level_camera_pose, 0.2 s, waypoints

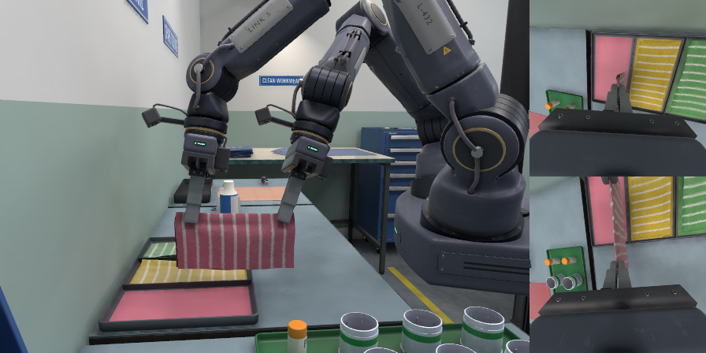R 33 165 619, -32 91 -26, -11 24 97, 2. L -114 162 604, -13 96 -25, -10 24 97, 2. Base. Camera 291, 0 16 99, 100 0 0
R508541405468591474489524597002 L471540401487596475490524597002 B500500500

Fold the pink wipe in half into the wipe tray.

R504541397468590471490527596004 L467540393487595472489527596000
